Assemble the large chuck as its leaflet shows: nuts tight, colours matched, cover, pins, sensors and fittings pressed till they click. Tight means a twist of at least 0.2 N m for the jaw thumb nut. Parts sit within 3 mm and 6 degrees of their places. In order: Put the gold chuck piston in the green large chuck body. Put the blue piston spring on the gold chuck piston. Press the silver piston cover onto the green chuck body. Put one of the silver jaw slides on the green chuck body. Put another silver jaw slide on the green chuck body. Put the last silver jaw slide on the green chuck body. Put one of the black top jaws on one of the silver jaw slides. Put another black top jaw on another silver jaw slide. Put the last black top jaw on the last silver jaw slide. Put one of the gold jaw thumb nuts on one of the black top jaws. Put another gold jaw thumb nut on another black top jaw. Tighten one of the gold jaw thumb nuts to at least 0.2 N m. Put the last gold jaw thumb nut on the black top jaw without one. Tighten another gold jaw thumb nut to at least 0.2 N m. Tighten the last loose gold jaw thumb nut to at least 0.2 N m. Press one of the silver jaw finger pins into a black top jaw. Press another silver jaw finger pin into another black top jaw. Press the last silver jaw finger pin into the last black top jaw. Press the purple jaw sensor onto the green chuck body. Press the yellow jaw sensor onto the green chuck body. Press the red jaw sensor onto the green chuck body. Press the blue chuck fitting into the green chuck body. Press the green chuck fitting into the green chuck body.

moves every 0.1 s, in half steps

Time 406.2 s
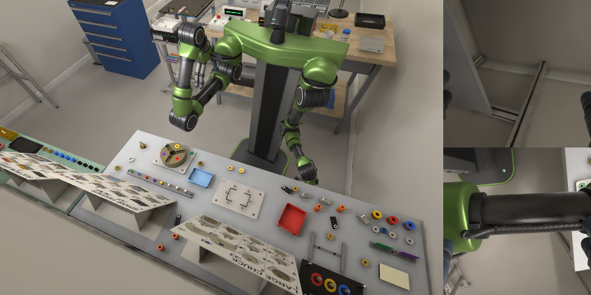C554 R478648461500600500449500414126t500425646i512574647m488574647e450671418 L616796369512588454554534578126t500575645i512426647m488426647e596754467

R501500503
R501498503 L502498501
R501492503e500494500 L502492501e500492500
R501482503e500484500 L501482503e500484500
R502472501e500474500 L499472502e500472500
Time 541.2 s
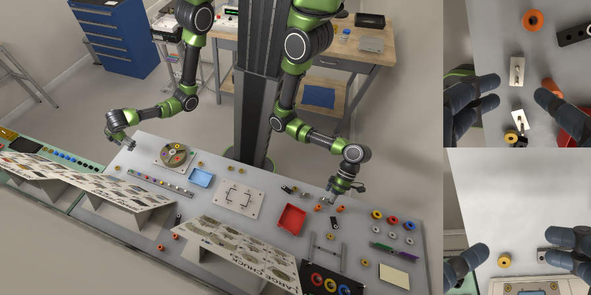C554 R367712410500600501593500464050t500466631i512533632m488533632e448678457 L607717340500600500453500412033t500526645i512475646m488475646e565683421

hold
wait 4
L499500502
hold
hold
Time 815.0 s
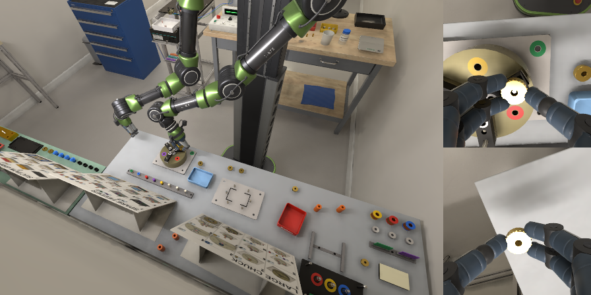C554 R364721441500600500581500442016t500482645i512516646m488516646e455647469 L439715408500600501584501446015t500516644i512481646m488486645e505627419

L504498502500528500500
L504498500500536500500
L506498501500536500500
L505498503499530502500
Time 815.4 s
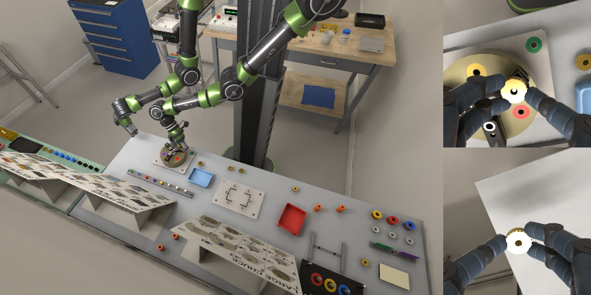C554 R364721441500600500581500442016t500482645i512516646m488516646e455647469 L439715408500600501574501432014t500515644i512480647m488488645e507628420

L505498503499522502500i500518493m500505498
L505500503500520500500
L505500503500518500500
L505500503500520500500
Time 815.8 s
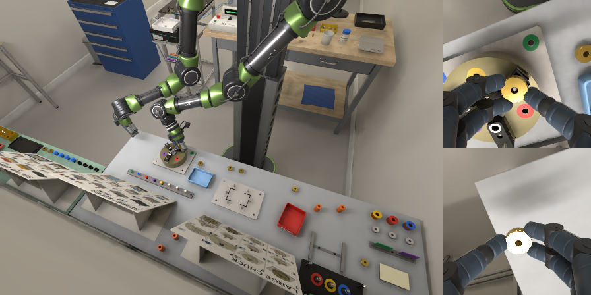C554 R364721441500600500581500442016t500482645i512516646m488516646e455647469 L439715408500600501565501424013t500515644i512480647m488489644e509630420

L505500503500528500500i500519493m500502500
L505500503500536500500
L506500501500536500500
L506500501500530500500
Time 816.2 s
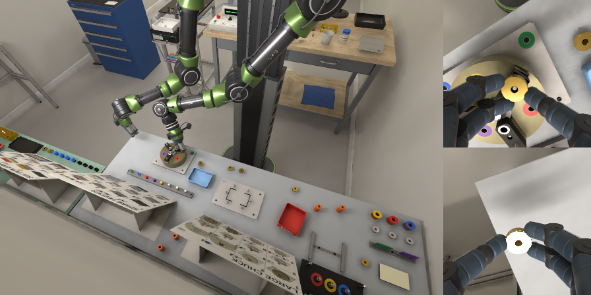C554 R364721441500600500581500442016t500482645i512516646m488516646e455647469 L438714408500600501551501414012t500515644i512480647m488491644e512632421

L508500502500524500500i500520492m500500501
L508500502500520500500
L508500502500518500500
L504498502500498500500
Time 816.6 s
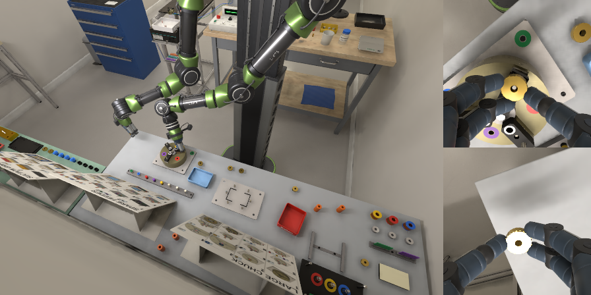C554 R364721441500600500581500442016t500482645i512516646m488516646e455647469 L438714408500600501542501409012t500515644i512479647m488492644e515634421

Lt500487495i500522491m500498500
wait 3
Lt500489496i500519493
Lt500495498i500508497
Lt500501500i500499500
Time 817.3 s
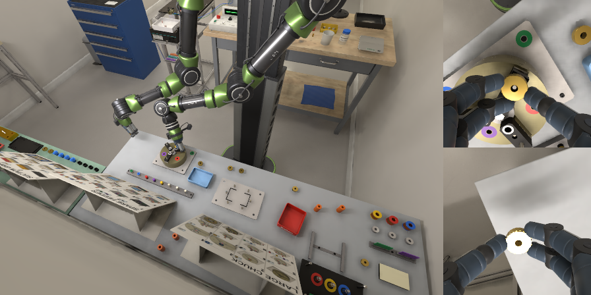C554 R364721441500600500581500442016t500482645i512516646m488516646e455647469 L438714408500600501545501411014t500516644i512478647m488490644e514633421

Lt500502500i500498500m500498500
Lt500503500i500497500m500496500
Lt500504500i500497500m500495500
Lt500508501i500494500m500486502
Lt500508501i500497500m500484502
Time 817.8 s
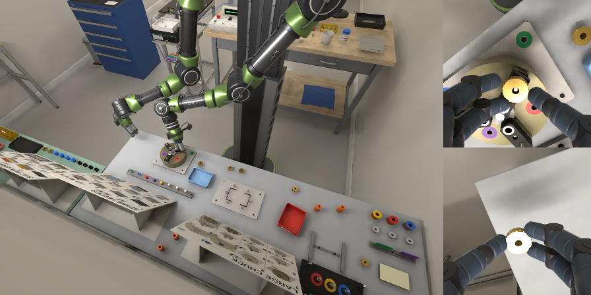C554 R364721441500600500581500442016t500482645i512516646m488516646e455647469 L439714408500600501545501411024t500521645i512474647m488484645e514633421

Li500499500m500484502
Lm500494501
L503498499m500500501
Lt500501500m500503500
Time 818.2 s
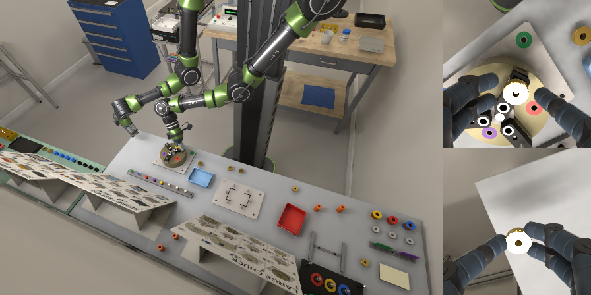C554 R364721441500600500581500442016t500482645i512516646m488516646e455647469 L439714408500600501545501411037t500526645i512473647m488472647e514633421

hold
hold
L502500501t500499500i500502499m500502500
L502502501t500495499i500505499m500503499
Lt500497500i500504500m500503500
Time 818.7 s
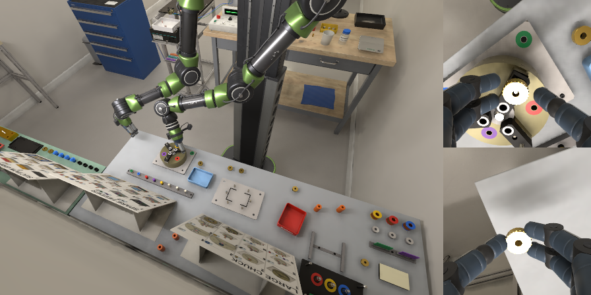C554 R364721441500600500581500442016t500482645i512516646m488516646e455647469 L438715408500600501545501411031t500524645i512476646m488476646e513633421

Lt500496499i500503499m500503499
Lt500490497i500508498m500508498
Lt500499500i500502500m500501500
Lt500495499i500505500m500504500
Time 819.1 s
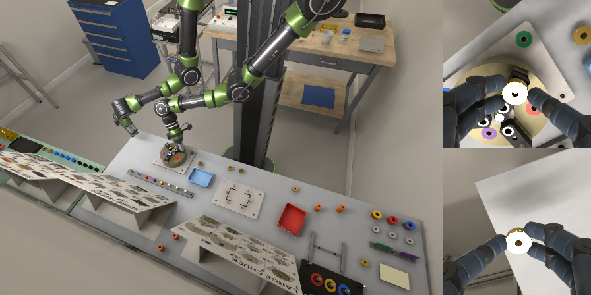C554 R364721441500600500581500442016t500482645i512516646m488516646e455647469 L438715408500600501545501411022t500520644i512480646m488480645e513633421

Lt500504502i500498501m500498501
hold
Li500499500m500503501
Li500499500
hold
Lm500505500
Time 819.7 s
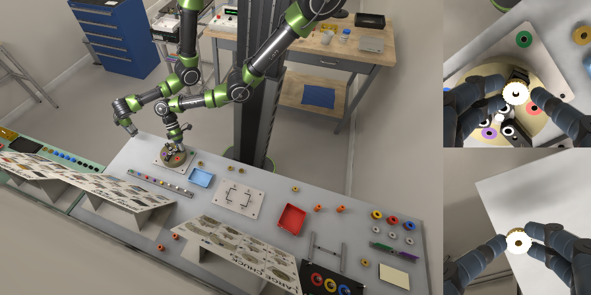C554 R364721441500600500581500442016t500482645i512516646m488516646e455647469 L438715408500600501545501411024t500522646i512479646m488483647e513633421

Lm500505500
Lt500499500m500501500
Lt500491497i500506498m500506497
Lt500483493i500512496m500512495
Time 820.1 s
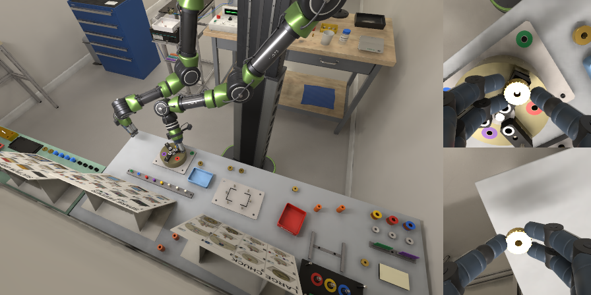C554 R364721441500600500581500442016t500482645i512516646m488516646e455647469 L438715408500600501545501411021t500521645i512480646m488485647e513633421

Lt500482492i500513495m500514494
Lt500488496i500508498m500511496
Li500510497m500512495
hold
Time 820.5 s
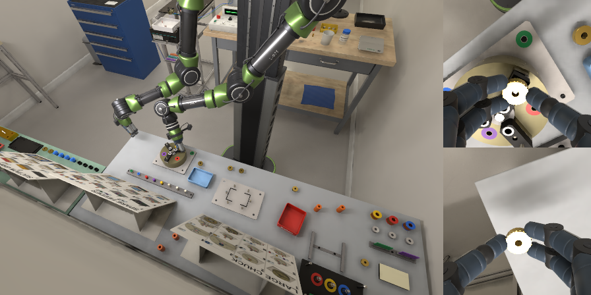C554 R364721441500600500581500442016t500482645i512516646m488516646e455647469 L438715408500600501545501411016t500517644i512483645m488486646e513633421

hold
hold
L503500499
hold
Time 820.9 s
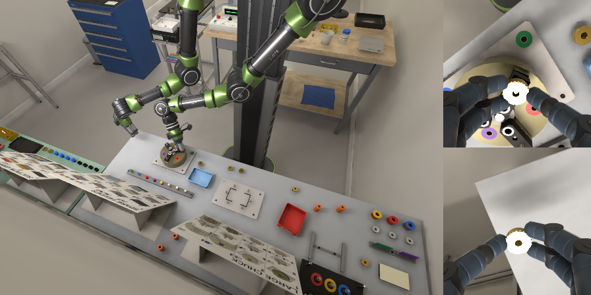C554 R364721441500600500581500442016t500482645i512516646m488516646e455647469 L438715408500600501545501411016t500517644i512483645m488486646e513633421

L504502500500504500500
L504504502500506500500
L504504502500508500500
Rt500508498m500492497 L504504502500510500500t500486494i500511496m500513495
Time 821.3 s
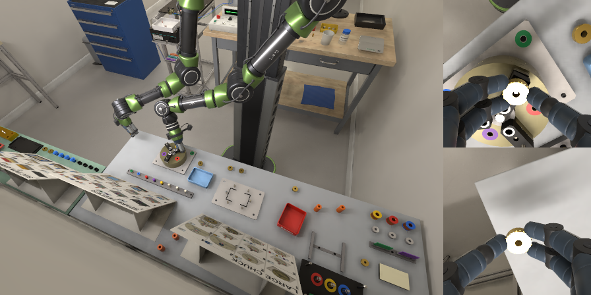C554 R364721441500600500581500442016t500482645i512516646m488516646e455647469 L438715408500600501543501410015t500518644i512483645m488486646e513633421

L504502502499510502500t500484493i500512496m500514495
L504502500499510502500t500482492i500514495m500515494
L504502500500510500500
L504502500500510500500m500515494
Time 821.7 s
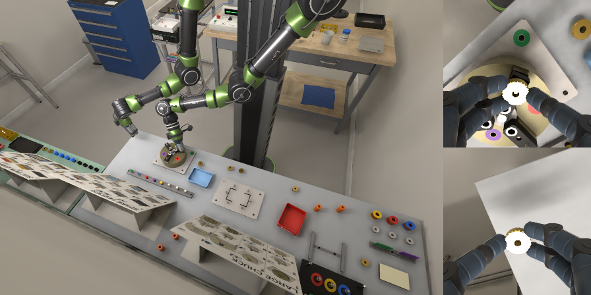C554 R364721441500600500581500442017t500482645i512515646m488516646e455647469 L438715408499600501538501408015t500517644i512483645m488487646e515634421

L504502502500510500500
L504502502500510500500
L504502502500510500500
L504502500500510500500
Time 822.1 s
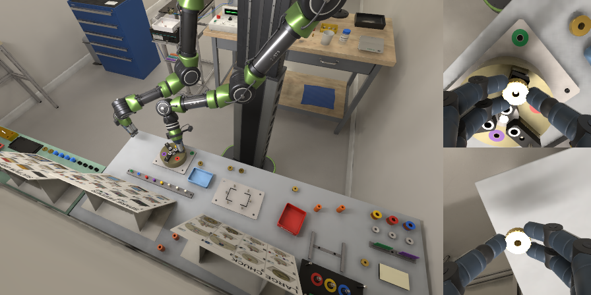C554 R364721441500600500581500442017t500482645i512515646m488516646e455647469 L438715408500600501533501406015t500517644i512483645m488487645e516634421

hold
L504502500500506500500
hold
L504502502500504500500
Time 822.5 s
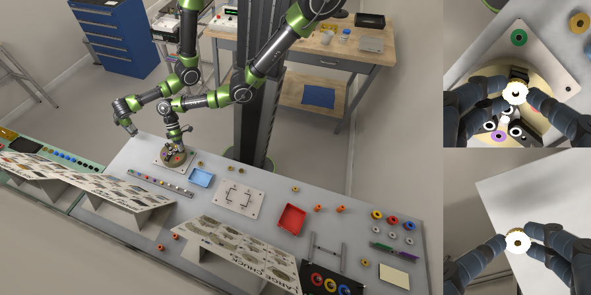C554 R364721441500600500581500442017t500482645i512515646m488516646e455647469 L438715407500600501530501405015t500517644i512483645m488487645e516635421

L504502502500504500500
Rt500510497m500493498 L504502502498506499500t500483493i500516494
hold
hold
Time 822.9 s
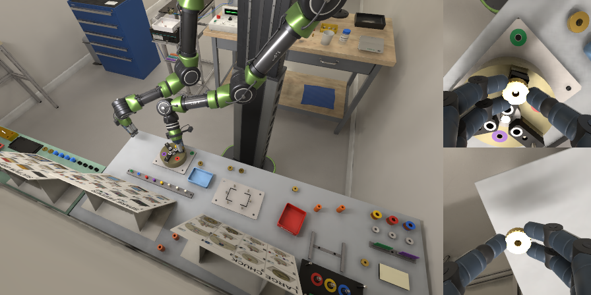C554 R364721441500600500581500442016t500482645i512515646m488516646e455647469 L438715408500600501529501404015t500517644i512483645m488488645e516635422

L506502501500504500500
L506502501500506500500
hold
L504504500500506500500
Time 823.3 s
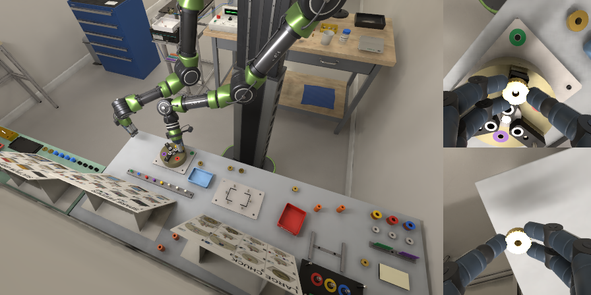C554 R364721441500600500581500442016t500482646i512515646m488516646e455647469 L438715407500600501527501404015t500517644i512483645m488488645e517635422

hold
L506502501500504500500
L506502501500504500500
L506504501500504500500
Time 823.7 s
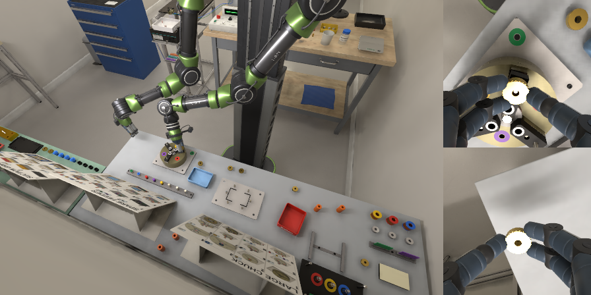C554 R364721441500600500581500442016t500482646i512515646m488516646e455647469 L438715407500600501525501403014t500517644i512483645m488488645e517635421

L506504501500504500500
L506502501500506500500m500513495
L506502501500506500500
L506504501500508500500
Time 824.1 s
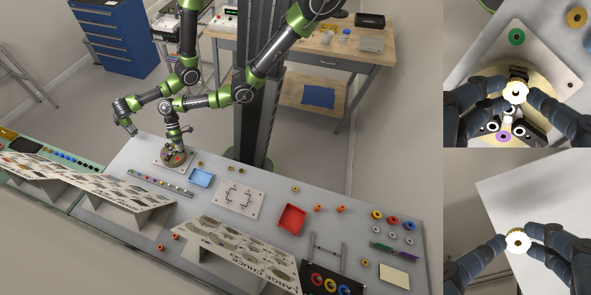C554 R364721441500600500581500442016t500482646i512515646m488516646e455647469 L438715407500600501523501403014t500517644i512482645m488488645e518636421

L506504501500510500500
L506504501500510500500
L506502501498510499500
L506502501498510499500i500517493m500511495
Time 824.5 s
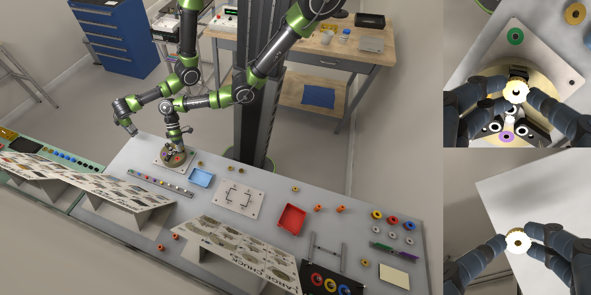C554 R364721441500600500581500442016t500482646i512515646m488516646e455647469 L438715408499600501518502402013t500517644i512482645m488490645e518636422

L506504501498510499500
L506504501500510500500
L509502500500510500500i500518493m500508497
L509502500500510500500
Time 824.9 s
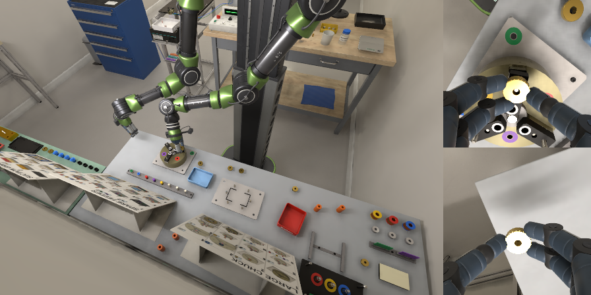C554 R364721441500600500581500442016t500482646i512515646m488516646e455647469 L438715408500600501513501401013t500517644i512482645m488491645e519637422

L509504500500510500500
L506504501500510500500
L507504499500510500500
L507504499500510500500
